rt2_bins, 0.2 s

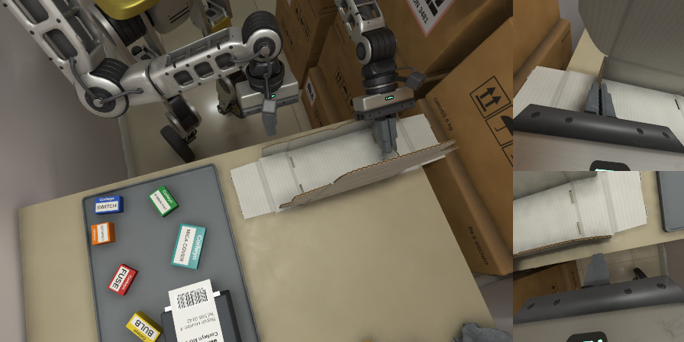R 435 -48 54, 34 -16 -93, -43 -90 0, 0. L 638 121 43, 78 -37 -50, -42 -91 0, 2. Base. Camera 607 -250 642, -20 19 -96, 67 74 1

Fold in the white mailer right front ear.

0 135 115 117 128 128 127 255 128 128 128 128 128 128 255 128 128 128
